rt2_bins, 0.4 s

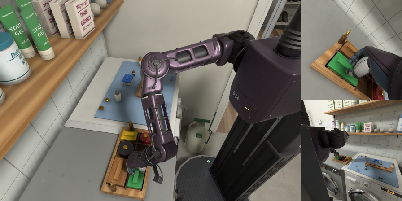R 498 25 908, 0 -1 -100, 91 -42 1, 13, tips 12 26 104, 19 51 105, 5 51 105, -8 36 47, -18 35 42. Base. Camera 520 323 1603, -18 -67 -72, -96 27 -1

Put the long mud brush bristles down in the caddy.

0 128 128 131 128 128 128 193 127 109 134 129 138 130 128 140 132 128 128 128 128 128 128 128 128 128
